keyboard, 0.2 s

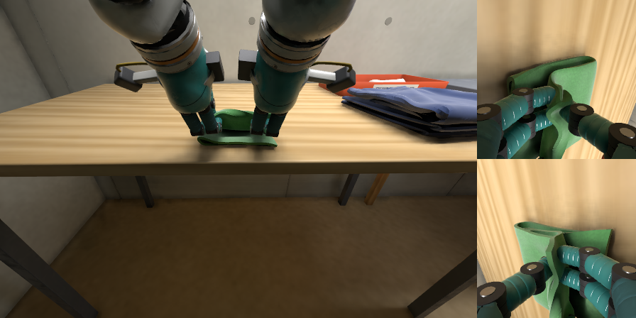R 42 104 306, -3 70 71, -10 70 -70, 0, tips 0 -8 146, 12 8 144, -12 9 146. L -49 105 310, 9 70 70, -4 -70 71, 0, tips 0 8 145, 12 -9 145, -12 -7 146. Base. Head 0 32. Camera 154, 0 53 85, 100 0 0

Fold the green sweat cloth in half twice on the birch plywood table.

R> a1 f3 s2 i1 L> a1 f3 s1
